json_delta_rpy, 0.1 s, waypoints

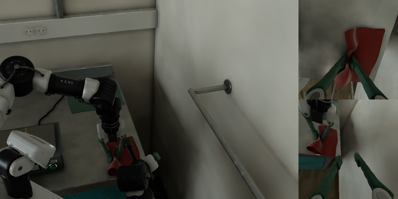R 594 -77 1002, 78 22 -58, 58 -58 57, 43. L 638 109 895, 2 -3 -100, 66 -75 3, 9. Camera -129 -471 1878, 70 39 -59, 49 -87 2

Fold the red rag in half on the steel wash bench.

{"right": {"position": {"x": 0.8, "y": 1.0, "z": -1.0}, "rotation": {"roll": 0.5, "pitch": 0.5, "yaw": 0.0}}, "left": {"position": {"x": 4.2, "y": -3.6, "z": -6.0}, "rotation": {"roll": -0.4, "pitch": 0.3, "yaw": 0.0}, "grip": 0.04}}
